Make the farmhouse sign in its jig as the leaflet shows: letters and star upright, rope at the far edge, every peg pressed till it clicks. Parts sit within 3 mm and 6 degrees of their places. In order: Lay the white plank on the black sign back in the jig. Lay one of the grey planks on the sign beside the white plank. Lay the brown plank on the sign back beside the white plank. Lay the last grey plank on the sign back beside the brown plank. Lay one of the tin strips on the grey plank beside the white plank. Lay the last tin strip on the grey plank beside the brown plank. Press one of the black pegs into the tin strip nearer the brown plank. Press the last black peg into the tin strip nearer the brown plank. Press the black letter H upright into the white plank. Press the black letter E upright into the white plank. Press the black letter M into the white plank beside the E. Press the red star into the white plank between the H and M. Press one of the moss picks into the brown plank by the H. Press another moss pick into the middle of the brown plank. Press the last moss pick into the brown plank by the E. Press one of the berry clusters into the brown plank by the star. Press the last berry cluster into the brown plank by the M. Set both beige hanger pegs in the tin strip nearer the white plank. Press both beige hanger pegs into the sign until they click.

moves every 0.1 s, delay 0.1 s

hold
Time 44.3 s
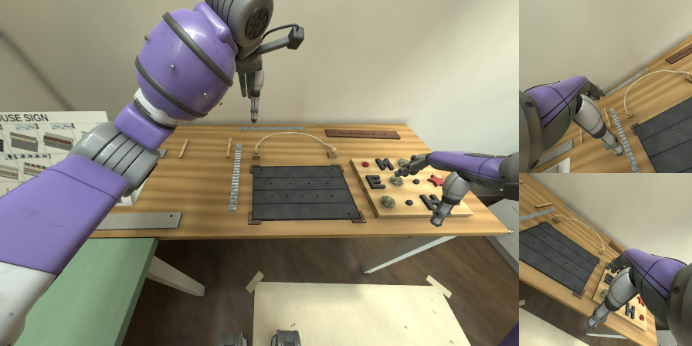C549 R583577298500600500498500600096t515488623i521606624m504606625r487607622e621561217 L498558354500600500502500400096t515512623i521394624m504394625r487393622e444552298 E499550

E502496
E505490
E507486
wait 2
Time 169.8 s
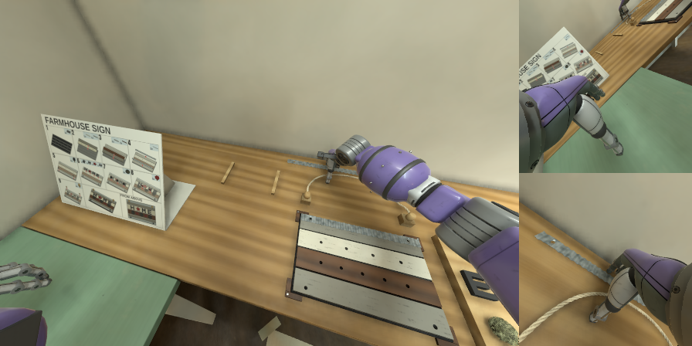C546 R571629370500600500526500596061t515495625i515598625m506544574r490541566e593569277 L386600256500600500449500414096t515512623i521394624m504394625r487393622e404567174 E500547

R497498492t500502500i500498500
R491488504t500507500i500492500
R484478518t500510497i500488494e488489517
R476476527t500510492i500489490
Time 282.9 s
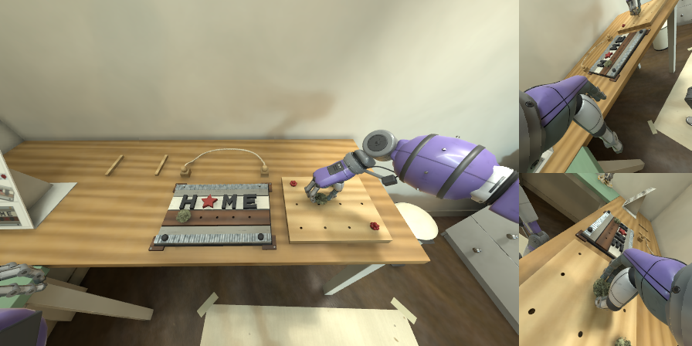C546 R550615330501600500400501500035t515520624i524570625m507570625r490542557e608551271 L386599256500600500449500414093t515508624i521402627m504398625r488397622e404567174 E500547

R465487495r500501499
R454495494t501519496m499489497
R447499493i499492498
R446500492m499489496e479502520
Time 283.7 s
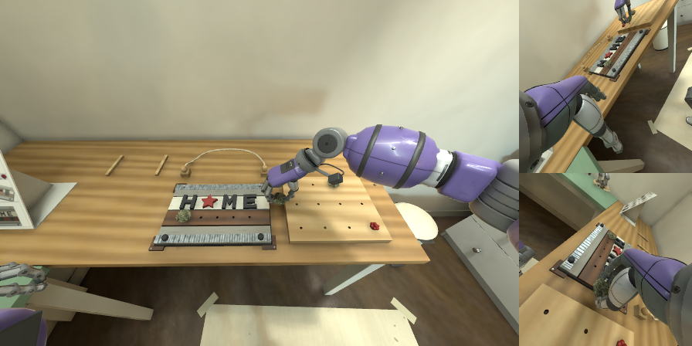C546 R510611325501600500400501500035t515520624i524570625m506569625r490543555e591553286 L386600256500600500449500414093t515508624i521402627m504398625r488397622e404567174 E500547

R444500492e463502521
R445500492e461500519
R446500493
R450500493
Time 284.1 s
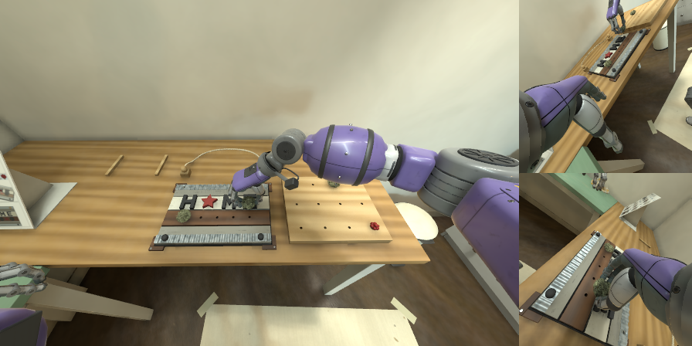C546 R487611322501600500400501500034t515521624i524570625m506569625r490543555e574554294 L386600256500600500449500414093t515508624i521402627m504398625r488397622e404567174 E500547

R456502493
R464503495
R476507497
R486510498
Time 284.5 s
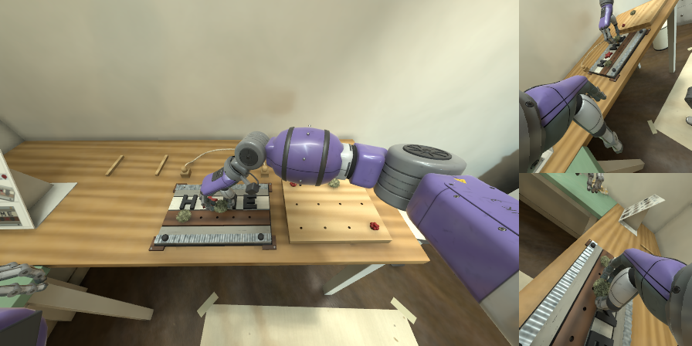C546 R469612319501600500400501500034t515521624i524570625m506569625r490543555e561556297 L386600256500600500449500414093t515508624i521402627m504398625r488397622e404567174 E500547

R494509499
R499506500
R500504500
R500503500
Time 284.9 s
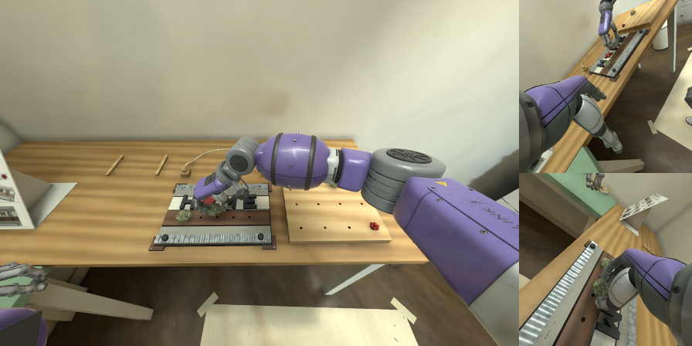C546 R467615319500600500400500500034t515521624i524570625m506569625r490543555e559558297 L386600256500600500449500414093t515508624i521402627m504398625r488397622e404567174 E500547

R500503500
hold
R500501500
hold
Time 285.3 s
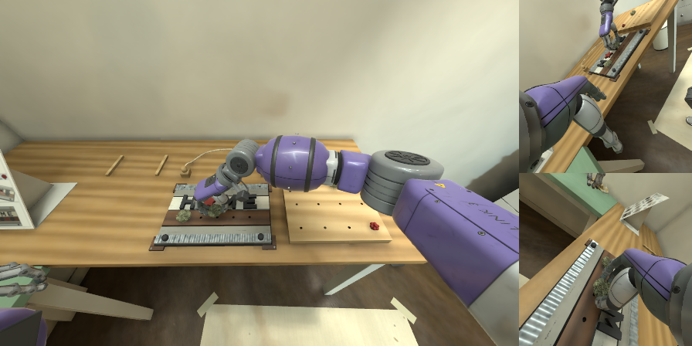C546 R467616319500600500400500500034t515521624i524570625m506569625r490543555e559558297 L386600256500600500449500414093t515508624i521402627m504398625r488397622e404567174 E500547

hold
R500505500t501527493i498489498m500486495e499499501
R500510500t501528492i498488497m500485494
R500511500
R500509500
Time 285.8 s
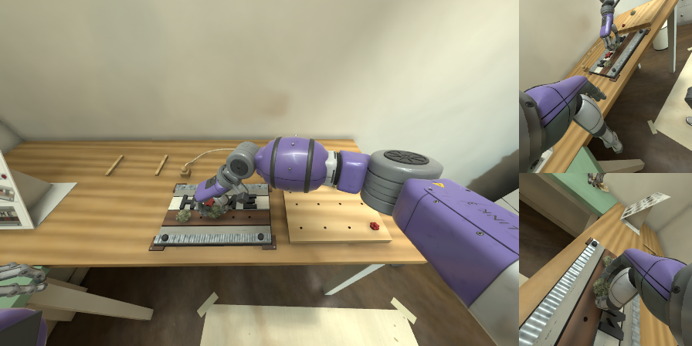C546 R467619319500600500400500500034t515521624i524570625m506569625r490543555e559559296 L386600256500600500449500414093t515508624i521402627m504398625r488397622e404567174 E500547

R500508500
R500507500
R500507500
R500508500
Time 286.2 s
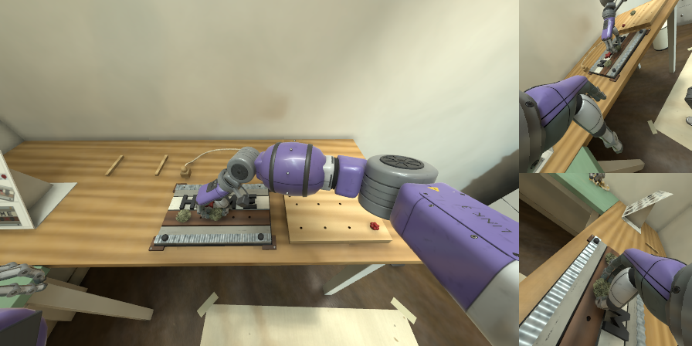C546 R467622319500600500400500500034t515521624i524570625m506569625r490543555e558561296 L386600256500600500449500414093t515508624i521402627m504398625r488397622e404567174 E500547

R500508500
R500508500
hold
hold
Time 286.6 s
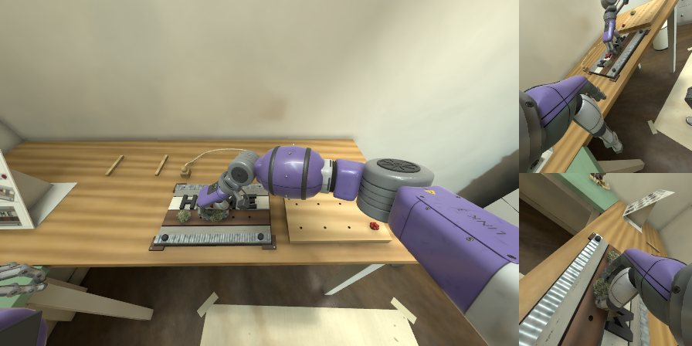C546 R466624319500600500400500500034t515520624i524569625m506569625r490543555e558562296 L386600257500600500449500414093t515508624i521402627m504398625r488397622e404567175 E500547

hold
R501503500
R501501500t502522495i499492499m500490497
Rt500507499i500497500m500496499
Rt500499500i500501500m500500499
Rt500499500m500501500
Rt500498500i500502500m500501500
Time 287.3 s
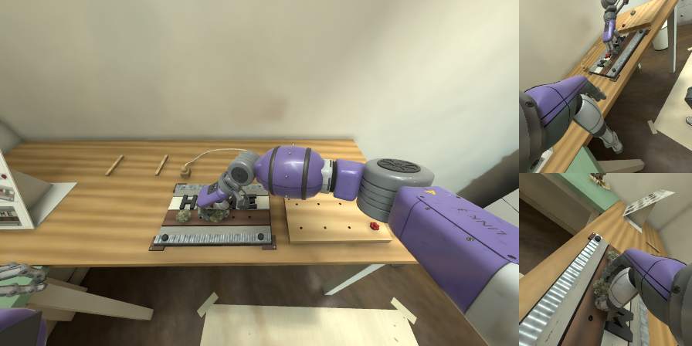C546 R466624319500600500400500500038t514518624i524571625m506570624r490543555e558562295 L386600256500600500449500414093t515508624i521402627m504398625r488397622e404567174 E500547

Rt500498500i500502500m500502500
Rt500495500i500506500m500506500r500499502
Rt500497500m500508500r500499505
Rm500505500r500497506
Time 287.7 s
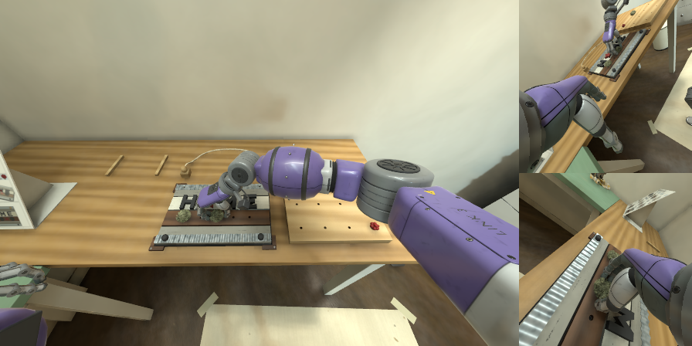C546 R467625319500600500400500500047t514514624i524576625m506576625r490542558e558562295 L386600256500600500449500414093t515508624i521402627m504398625r488397622e404567174 E500547

Rt501500500i500502500r500498506
R500498500t501499500i500503500m500502500r500499505
R500491500t501498500i500504500m500503500r500500504
R501482500t500498500
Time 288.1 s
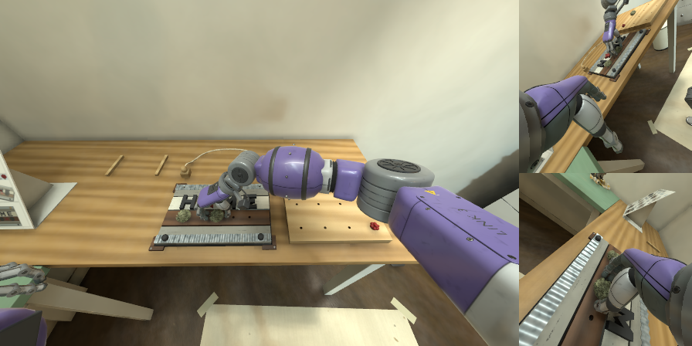C546 R467623319500600500400500500051t515514624i524580625m506580625r490540565e558561296 L386600256500600500449500414093t515508624i521402627m504398625r488397622e404567174 E500547

R504474501
R511472504
R525480508e522486501
R538489513e530490497
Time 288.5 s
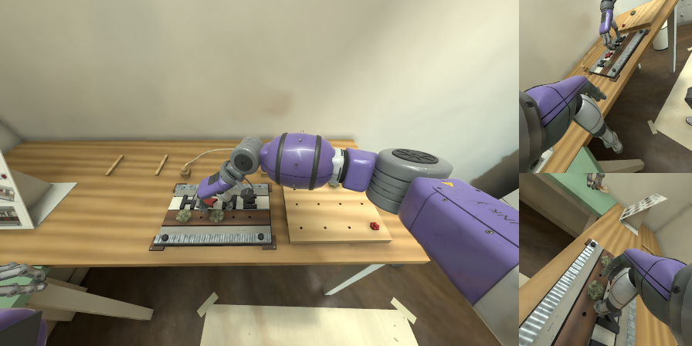C546 R472613320500600500400500500054t515512624i524581625m506581625r490540566e564556297 L386600256500600500449500414093t515508624i521402627m504398625r488397622e404567174 E500547

R547495515e535495492
R549499516e534498489
R548501516e531498489
R550501517
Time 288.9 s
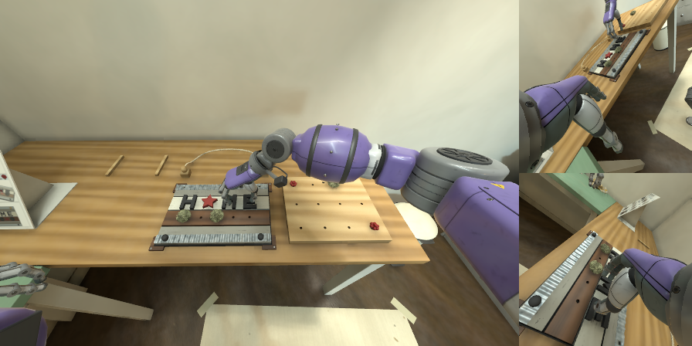C546 R492612327500600500400500500054t515512624i524581625m506581625r490540566e579554292 L386600256500600500449500414093t515508624i521402627m504398625r488397622e404567174 E500547

R549500516
R551500516
R549500516
R548500516e518496489
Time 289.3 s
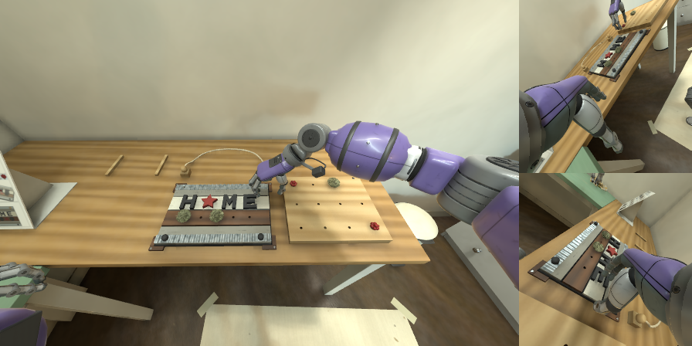C546 R513612334500600500400500500054t515512624i524581625m506581625r490540566e590554286 L386599256500600500449500414093t515508624i521402627m504398625r488397622e404567174 E500547

R550500516e517495490
R550500516e514496491
R550501516e511497493
R549500516
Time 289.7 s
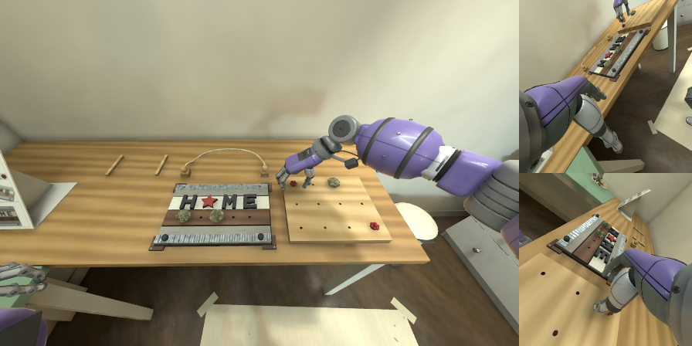C546 R535612341500600500400500499054t515512624i524581625m506581625r490540566e596552282 L386600256500600500449500414093t515508624i521402627m504398625r488397622e404567174 E500547

R549500516
R549500516
R548501516
R546501515
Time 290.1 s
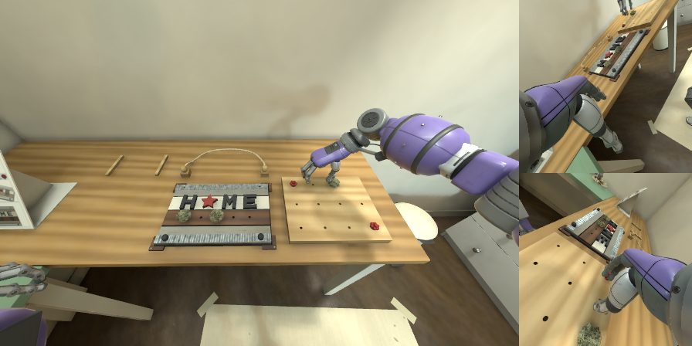C546 R556612347500600500400500500054t515512624i524581625m506581625r490540566e598552281 L386600256500600500449500414093t515508624i521402627m504398625r488397622e404567174 E500547

R540501513
R532500511
R518500506
hold
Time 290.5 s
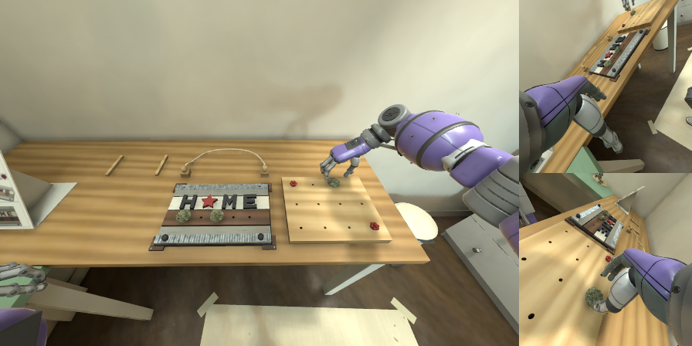C546 R569612352499600500400499500054t515512624i524581625m506581625r490540566e594551284 L386600256500600500449500414093t515508624i521402627m504398625r488397622e404567174 E500547

hold
hold
R500510501
R500520501
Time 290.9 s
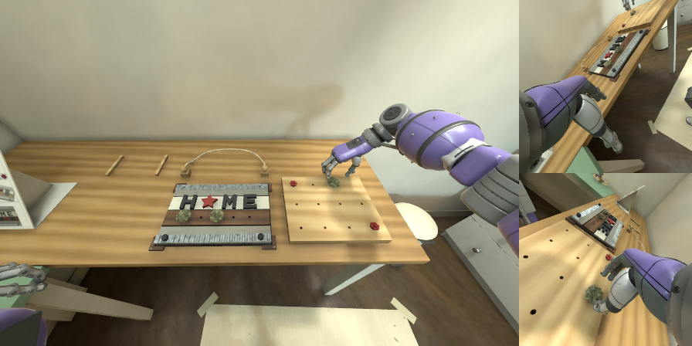C546 R570613352500600500400500500054t515512624i524581625m506581625r490540566e594552285 L386600256500600500449500414093t515508624i521402627m504398625r488397622e404567174 E500547

R499521501
R499516500e494503503
R500512500
R500510500
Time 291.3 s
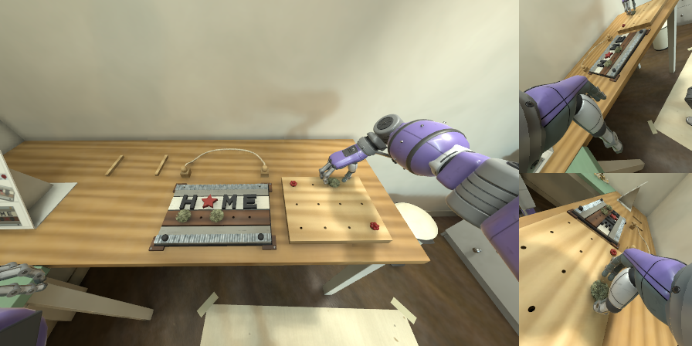C546 R570621352500600500400500500054t515512624i524581625m506581625r490540566e591554286 L386600256500600500449500414093t515508624i521402627m504398625r488397622e404567174 E500547

R500507500500499500500
hold
hold
hold
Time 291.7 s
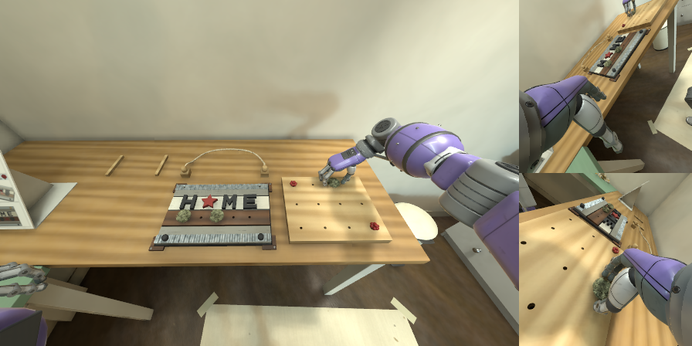C546 R569622352500600500400500499054t515512624i524581625m506581625r490540566e589555286 L386600256500600500449500414093t515508624i521402627m504398625r488397622e404567174 E500547

Rt500506500i500495500m500496501
hold
Ri500495500m500495500
Rt500504500i500495500m500495500
Rt500504500i500495500m500495500
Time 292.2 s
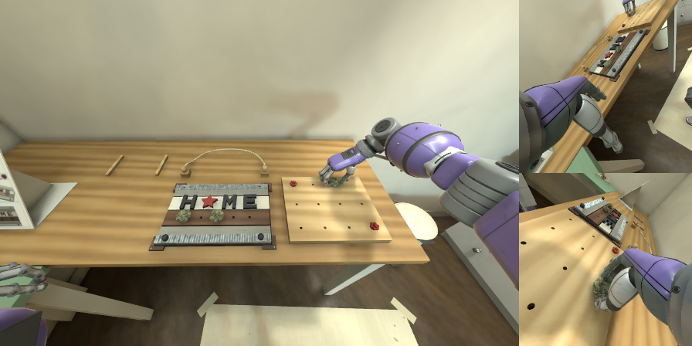C546 R570622352500600500400500499042t515518625i524575625m506575625r490540566e589555286 L386600256500600500449500414093t515508624i521402627m504398625r488397622e404567174 E500547

Rt500504500i500495500m500495500
Rt500504500i500499500m500495500
Rt500499500i500501500m500498500
Rt500508499i499497500m500497499
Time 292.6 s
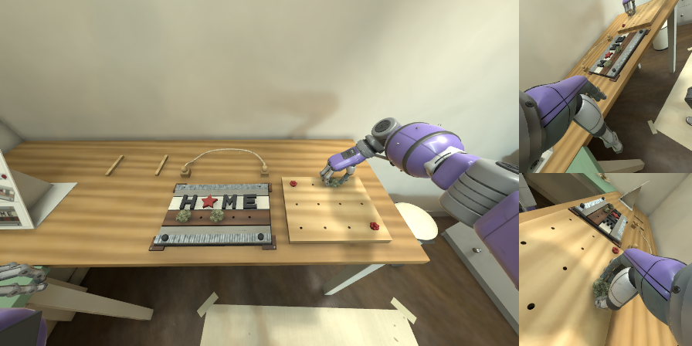C546 R569622352500600500400500499038t515520625i524573625m506571626r490540566e589555286 L386600256500600500449500414093t515508624i521402627m504398625r488397622e404567174 E500547

Rt501516497i499492499m500494498r500500497
hold
Rt501515496i499491498m500492497r500500497
Rr500500497
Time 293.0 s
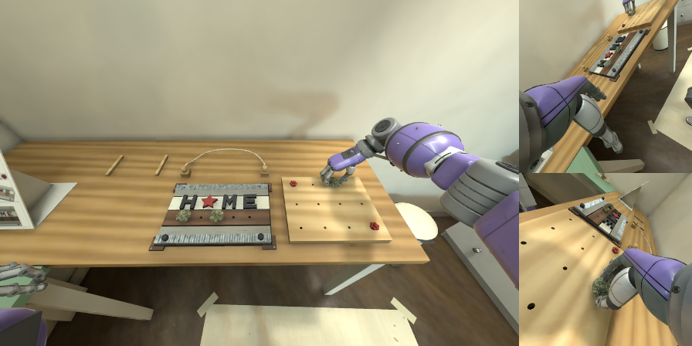C546 R570622352500600500400500499035t515522624i524572626m506571625r490540563e589555286 L386600256500600500449500414093t515508624i521402627m504398625r488397622e404567174 E500547

Rt501515496
Rt501516496r500500497
R499497500t501517496r500501497
R499491500i499491498m500492498
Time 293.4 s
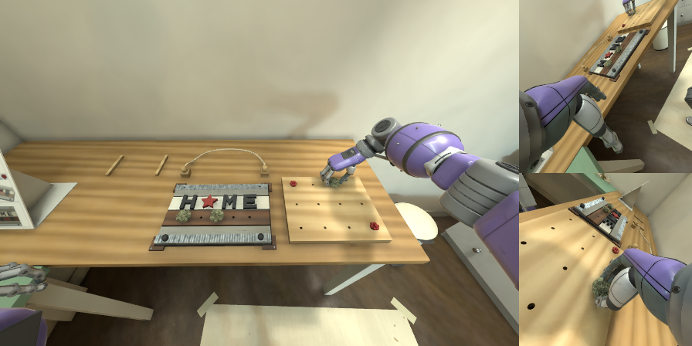C546 R569622352500600500400500499034t515522624i524572625m506570625r490541559e590555286 L386600256500600500449500414093t515508624i521402627m504398625r488397622e404567174 E500547

R500485500t501518496r500501498
R500482500r500501498
R495481497i499490498m500491497
R486481494t502519496r500501499
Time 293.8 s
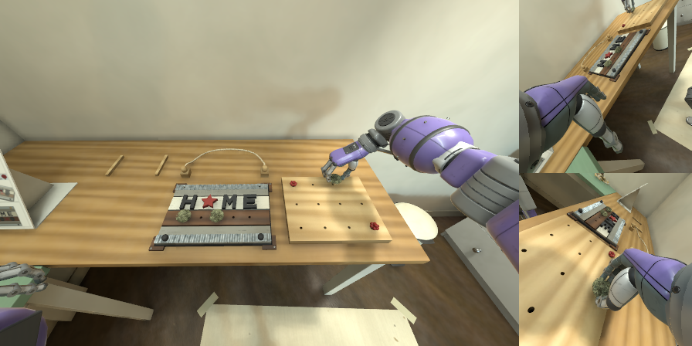C546 R568615352500600500400500499034t515522624i524572625m506570625r490542556e594552285 L386600256500600500449500414093t515508624i521402627m504398625r488397622e404567174 E500547

R475484489r500501499
R463491484
R455498480t502520495e511499492
R449500478t502521495i498489498m500490497
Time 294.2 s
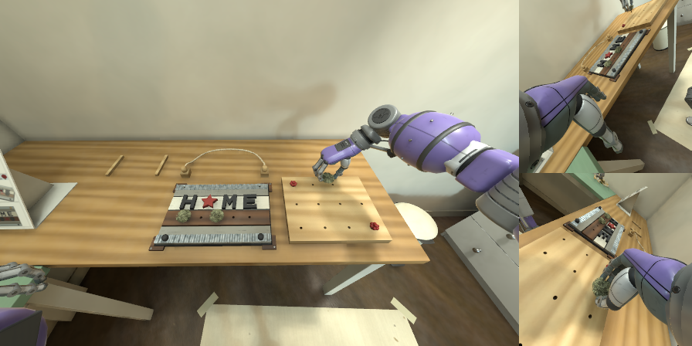C546 R554610345501600500400501499034t515522624i524571625m506570625r490543556e599551281 L386600256500600500449500414093t515508624i521402627m504398625r488397622e404567174 E500547

R449500478
R448500478
R450500478
R449500478e491500507
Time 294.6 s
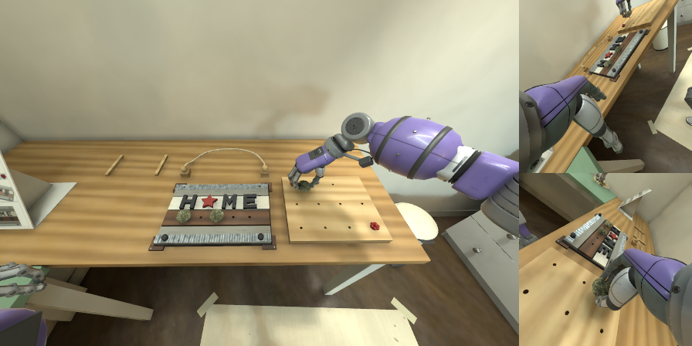C546 R532610336501600500400501499034t515522624i524572626m506570625r490543556e598552281 L386599256500600500449500414093t515508624i521402627m504398625r488397622e404567174 E500547

R449500478
R448500478
R451500479
R453500480
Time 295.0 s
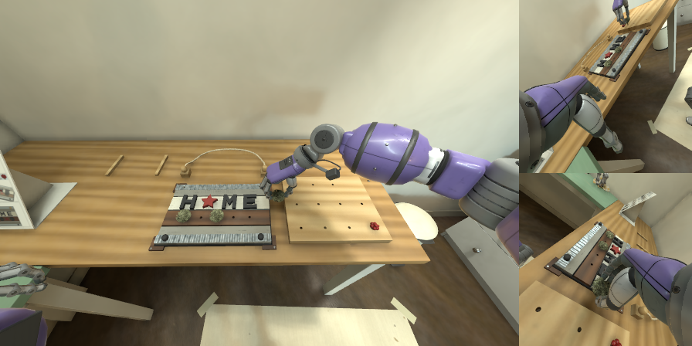C546 R510611327501600500400501499034t515522624i524571626m506570625r490543556e592553285 L386600256500600500449500414093t515508624i521402627m504398625r488397622e404567174 E500547

R458501482e480501512
R465503484
R474506488
R484510493
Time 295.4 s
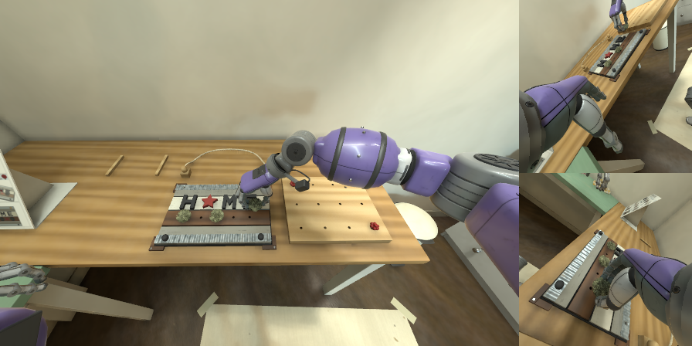C546 R495612320500600500400500499034t515522624i524572626m506570625r490543556e584554290 L386600256500600500449500414093t515508624i521402627m504398625r488397622e404567174 E500547

R493509497
R498507499
R499504500
R500503500
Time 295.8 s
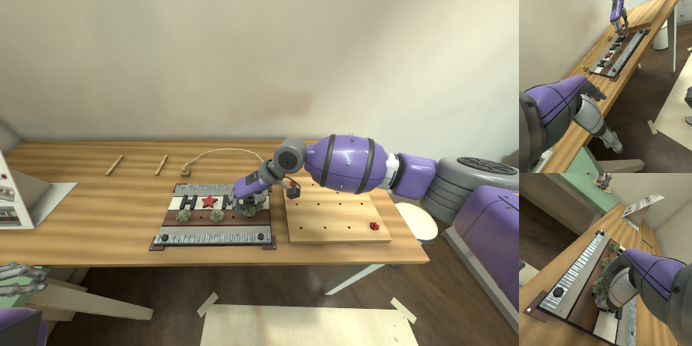C546 R493615319500600500400500499034t515522624i524572626m506570625r490543556e582556290 L386600256500600500449500414093t515508624i521402627m504398625r488397622e404567174 E500547

R500503500
R500503500
R500502500
hold
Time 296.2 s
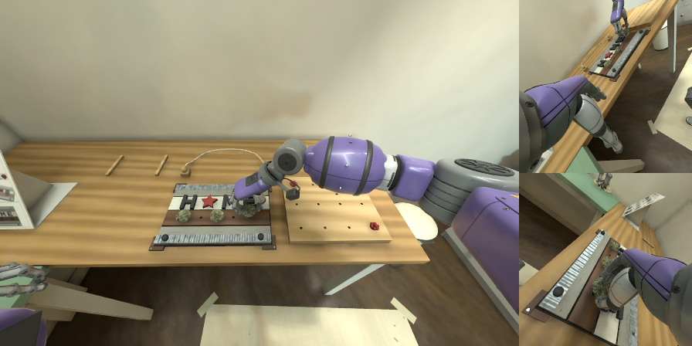C546 R493616319500600500400500499034t515522624i524572626m506570625r490543556e582557290 L386600256500600500449500414093t515508624i521402627m504398625r488397622e404567174 E500547

hold
hold
R500505500t502527492i499486496m499487496
R500510499t502529491i499485496m499487495
R500511499
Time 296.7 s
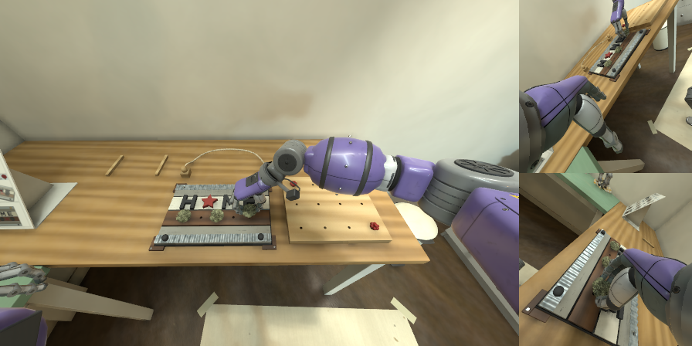C546 R493618319500600500400500499033t515522624i524571625m506570625r490543556e582558290 L386600256500600500449500414093t515508624i521402627m504398625r488397622e404567174 E500547

R500509500t503529491
R500508500
R500507500
R500507500
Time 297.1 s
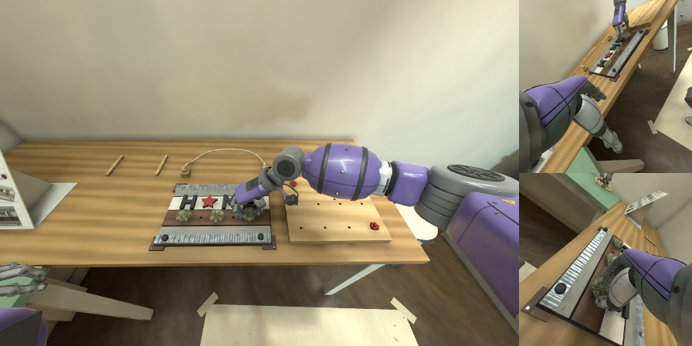C546 R493621319500600500400500499033t515522624i525571625m506570625r490543556e581560289 L386600256500600500449500414093t515508624i521402627m504398625r488397622e404567174 E500547

R500508500
R500508500
R500508500
hold
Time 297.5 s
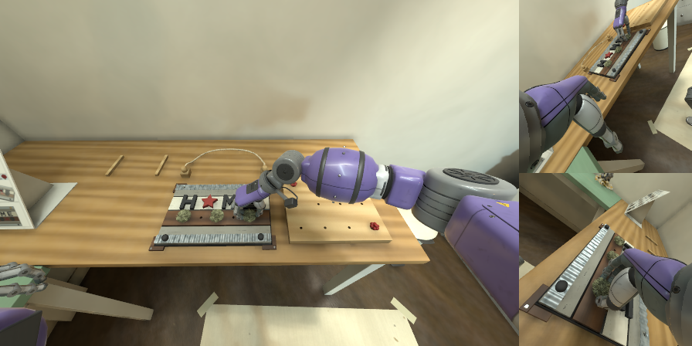C546 R493624320500600500400500499033t515522624i525571625m506569625r490543556e581561289 L386600256500600500449500414093t515508624i521402627m504398625r488397622e404567174 E500547

R501506499
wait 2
R501503499
R501501499t503522494i498489497m500491497
Rt501508499i499496499m500497499
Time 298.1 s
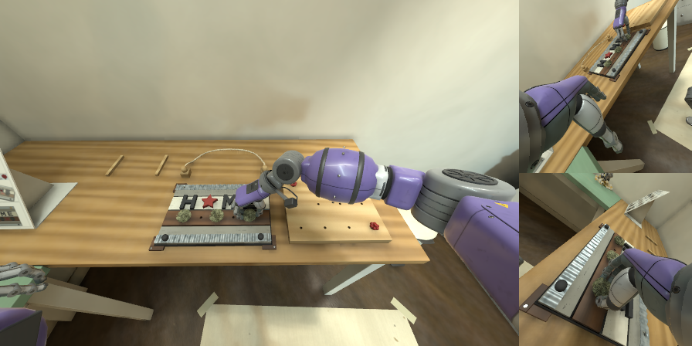C546 R493624320500600500400500499033t515522624i524571625m506570625r490543556e581561289 L386600256500600500449500414093t515508624i521402627m504398625r488397622e404567174 E500547

Rt500499500i500501500m500501500
Rt500499500
Rt500498500i500501500m500501500
Rt500498500i500502500m500502500
Rt500494500i500505500m500505500r500499502
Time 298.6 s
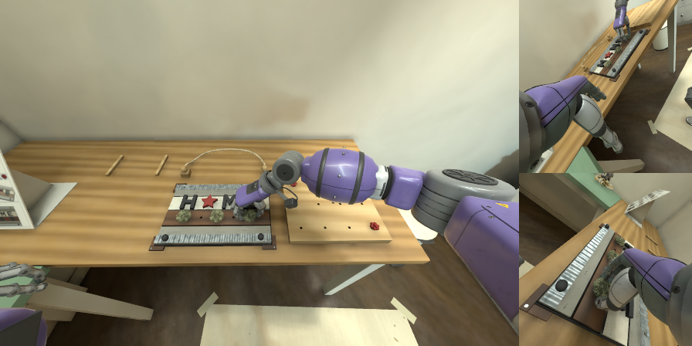C546 R493624319500600500400500499038t514519624i524573625m506572625r490543556e581561289 L386600256500600500449500414093t515508624i521402627m504398625r488397622e404567174 E500547

Ri500506500m500507500r500499505
Rt501497500i499503500m500505500r500497506
Rr500498506
R500498500r500499505
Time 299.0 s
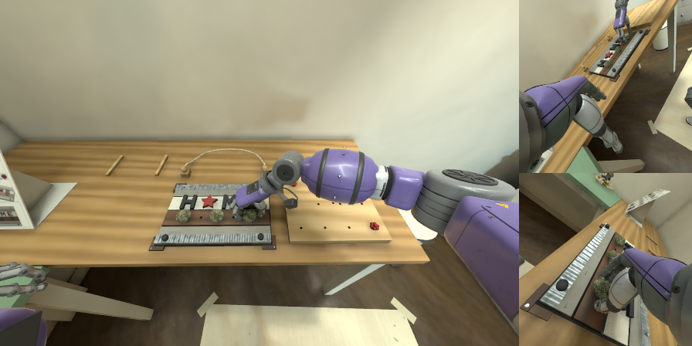C546 R493624319500600500400500499049t515515624i524578625m506579625r490540561e581561289 L386600256500600500449500414093t515508624i521402627m504398625r488397622e404567174 E500547

R500490500e502492503
R500481500r500500502
R500473500
R499471500r500500501
